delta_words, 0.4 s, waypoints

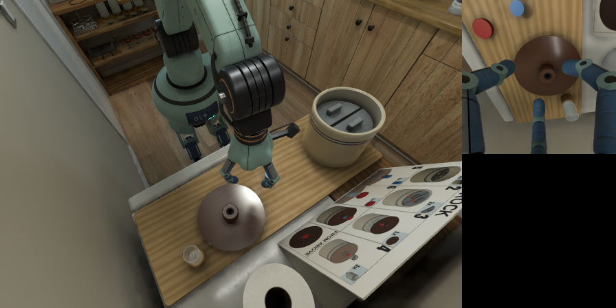R 13 454 249, 0 100 1, -18 1 -98, 65, tips 0 -41 147, 35 20 147, -35 20 147. Base. Camera 647, -6 83 56, 100 8 0

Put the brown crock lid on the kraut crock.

R left 55 down 45 near 42 cw 7 open 2t500500500i501501500m499500500
